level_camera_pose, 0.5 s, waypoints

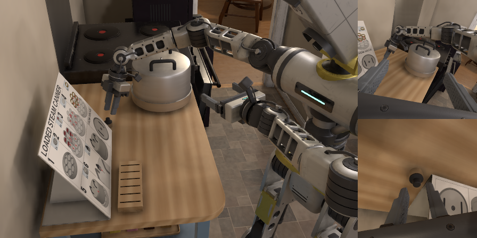R -250 819 1194, -25 94 -24, 69 0 -72, 30. L 120 564 907, -50 13 85, 86 -4 51, 94. Base. Camera 891, 0 59 81, 100 -1 0
R438705548475594476569500428030 L530641477450513585586496551094 B500500500

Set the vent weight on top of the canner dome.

R435713546475594476569500428030
